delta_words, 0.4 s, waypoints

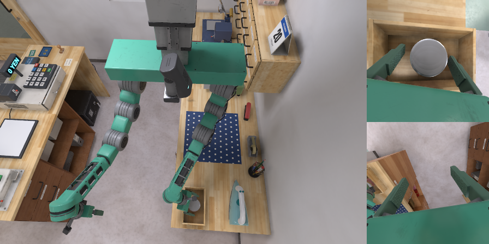R -472 1060 58, 0 100 0, -100 0 6, 104. L 55 1343 115, 56 82 -15, -27 0 -96, 104. Base. Camera 1392, -1 88 47, 100 1 0

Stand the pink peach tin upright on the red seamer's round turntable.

R right 0 L down 15 near 1 tipaway 0 close 40 B500500500
